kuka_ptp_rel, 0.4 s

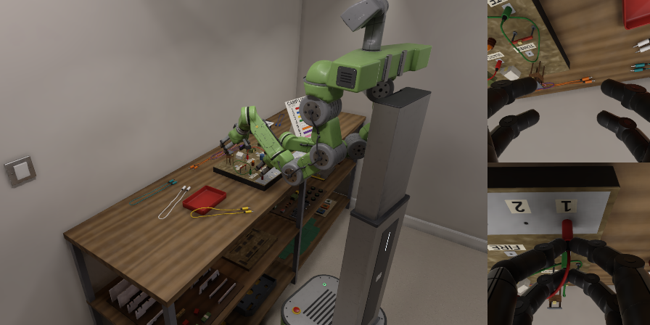R joints -45 -27 58 69 3 -83 -31, 476 74 80, 59 11 -80, -19 98 -1, 1, tips 18 -9 146, 18 8 146, -18 5 146, -18 -6 146. L joints 4 -17 51 97 48 -118 -61, 551 196 224, 57 -10 -82, 17 98 0, 59, tips 18 37 138, 18 -38 139, -18 -38 138, -18 38 139. Torso joints 814. Base. Camera -562 1167 921, 65 -61 -47, -69 -73 0

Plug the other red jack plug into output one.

R: PTP_REL {A1 -0.79, A2 -2.46, A3 1.87, A4 2.31, A5 0.63, A6 -2.30, A7 0.99}
R: GRIP(87.1)
R: SET_thumb({thumb_x -0.1, thumb_y -48.0, thumb_z 2.3})
R: SET_index({index_x 0.0, index_y 54.5, index_z 4.1})
R: SET_middle({middle_x 0.0, middle_y 54.9, middle_z 4.0})
R: SET_ring({ring_x 0.0, ring_y -54.0, ring_z 3.9})
L: PTP_REL {A1 -0.05, A2 -0.31, A3 0.10, A4 0.34, A5 0.00, A6 -0.07, A7 0.07}
L: GRIP(58.9)
